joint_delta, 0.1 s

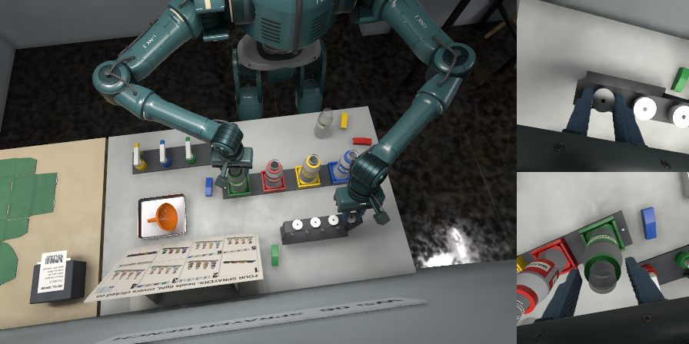R joints 87 51 -96 111 -95 82 70, 423 -208 164, 0 0 -100, -17 -99 0, 56. L joints 95 19 -106 72 -96 67 56, 612 97 190, 31 0 -95, 0 -100 0, 25. Torso joints 433. Base. Camera 749 -167 1021, -34 3 -94, 13 99 -1

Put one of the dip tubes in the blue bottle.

R503501502501503503500500 L501500500501501501500496 B500500500
